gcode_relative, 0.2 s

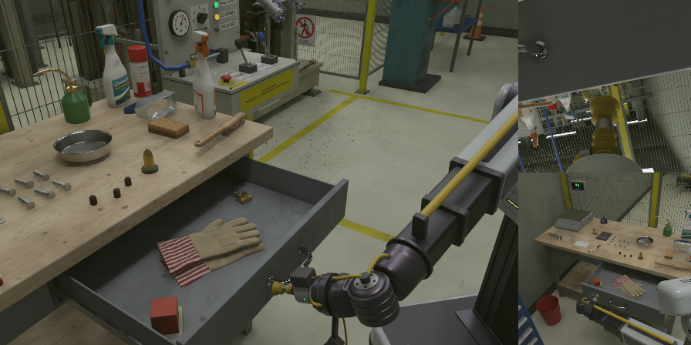R 716 228 867, 64 -65 -40, 71 70 0, 40. Camera 853 811 1448, -16 -86 -49, -98 18 0

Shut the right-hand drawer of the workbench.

G91 G1 X-4.1 Y-4.0 Z-26.7 A-5.5 B-5.7 C0.1 S40.0
